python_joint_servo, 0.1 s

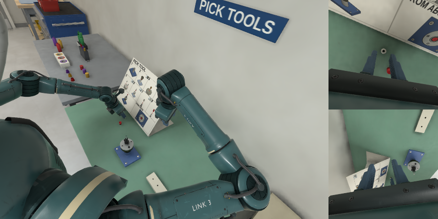R joints 79 54 -60 118 -103 102 158, 454 -226 307, 32 1 -95, -93 17 -32, 40. L joints 75 22 -101 69 68 -50 -145, 605 96 41, 36 -14 -92, -36 -93 0, 30. Torso joints 495. Base. Camera 29 -320 747, 71 20 -68, 37 -92 11
right.servo_j([1.382, 0.938, -1.051, 2.066, -1.792, 1.780, 2.763])
right.gripper.move(0.040)
left.servo_j([1.308, 0.384, -1.762, 1.205, 1.194, -0.879, -2.523])
left.gripper.move(0.030)
torso.move(0.495)
base.move(0.000, 0.000, 0.000)

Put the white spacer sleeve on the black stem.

left.servo_j([1.315, 0.382, -1.774, 1.206, 1.201, -0.873, -2.519])
